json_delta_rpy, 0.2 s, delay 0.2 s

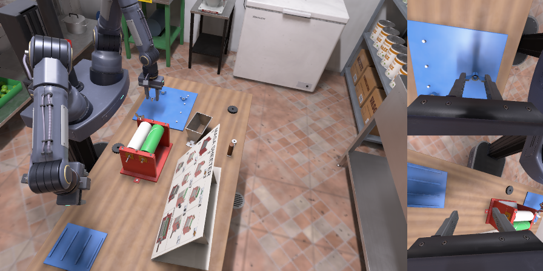R 354 -492 205, -15 40 -91, -31 85 42, 72. L 311 116 79, 0 0 -100, -100 -9 0, 39. Base. Camera 766 -819 933, -13 67 -73, 96 27 8

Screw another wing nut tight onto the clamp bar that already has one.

{"left": {"position": {"x": 4.4, "y": -5.8, "z": 24.0}, "rotation": {"roll": 0.0, "pitch": 0.0, "yaw": 1.5}, "grip": 0.25}}
